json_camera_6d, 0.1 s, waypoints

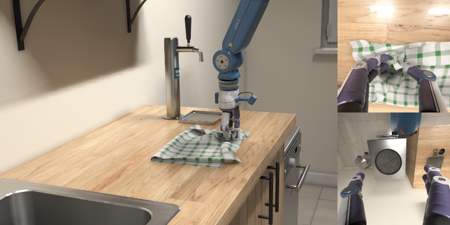R 375 -466 1904, 4 97 23, -40 23 -89, 126, tips 0 -75 146, 12 74 147, -12 74 147. L 186 70 1434, 6 96 29, -41 28 -87, 17, tips 0 16 144, 12 -17 145, -12 -19 146. Camera 1340, -4 -97 -23
{"right": {"position": [0.375, -0.466, 1.904], "rotation": [0.914, 0.060, -0.402, -0.405, 0.229, -0.885], "gripper": 0.126, "thumb": [0.000, -0.075, 0.146], "index": [0.012, 0.074, 0.147], "middle": [-0.012, 0.074, 0.147]}, "left": {"position": [0.186, 0.070, 1.434], "rotation": [0.911, 0.065, -0.408, -0.409, 0.284, -0.867], "gripper": 0.017, "thumb": [0.000, 0.016, 0.144], "index": [0.012, -0.017, 0.145], "middle": [-0.012, -0.019, 0.146]}}

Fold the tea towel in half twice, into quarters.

{"right": {"position": [0.374, -0.466, 1.905], "rotation": [0.913, 0.061, -0.402, -0.405, 0.228, -0.885], "gripper": 0.126, "thumb": [0.000, -0.075, 0.146], "index": [0.012, 0.074, 0.147], "middle": [-0.012, 0.074, 0.147]}, "left": {"position": [0.188, 0.069, 1.437], "rotation": [0.911, 0.067, -0.408, -0.409, 0.289, -0.866], "gripper": 0.019, "thumb": [0.000, 0.017, 0.145], "index": [0.012, -0.017, 0.146], "middle": [-0.012, -0.020, 0.147]}}
